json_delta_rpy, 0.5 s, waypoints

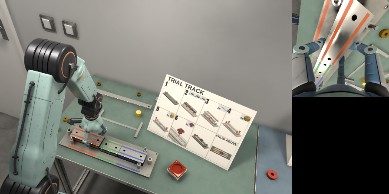R 375 37 44, -1 5 -100, 100 -1 -1, 54, tips 0 -48 147, 23 17 145, -22 17 144. Base. Camera -196 -371 1011, 67 20 -71, 34 -94 6

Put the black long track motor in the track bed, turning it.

{"arm": {"position": {"x": 0.0, "y": 0.0, "z": -5.9}, "rotation": {"roll": 0.3, "pitch": 0.2, "yaw": 0.0}, "grip": 0.27, "thumb": {"thumb_x": 0.0, "thumb_y": 33.4, "thumb_z": -9.2}, "index": {"index_x": -1.2, "index_y": -21.1, "index_z": -5.9}, "middle": {"middle_x": 1.9, "middle_y": -21.1, "middle_z": -5.0}}, "base": {"forward": -0.1, "left": -0.2, "turn_left": 0.0}}
